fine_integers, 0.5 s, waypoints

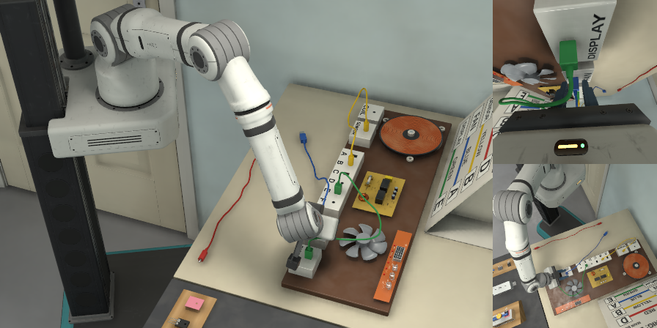R 470 -360 70, 32 62 -71, -89 46 0, 27. Base. Camera 227 -1627 1399, 5 75 -66, 99 -10 -4
46980,-35951,6973,-12642,20711,5131,2691,0,0,0

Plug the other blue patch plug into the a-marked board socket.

45887,-36848,15973,-16001,21538,3351,2691,-20,-2,-3
